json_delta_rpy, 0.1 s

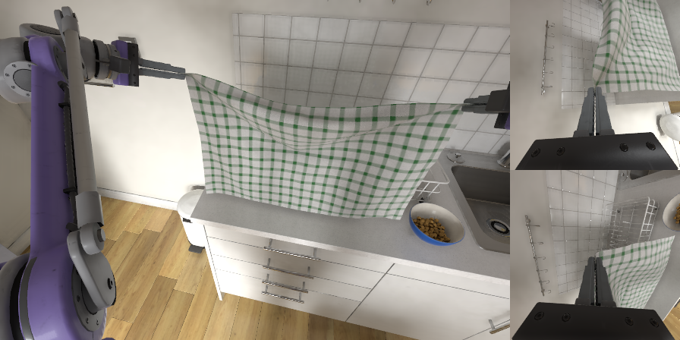R 560 -300 465, 87 5 -50, -50 0 -87, 2. L 561 320 471, 72 -57 -39, -47 0 -88, 2. Camera 37 18 707, 71 16 -69, 22 -98 0

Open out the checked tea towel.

{"right": {"grip": 0.00}, "left": {"grip": 0.00}}
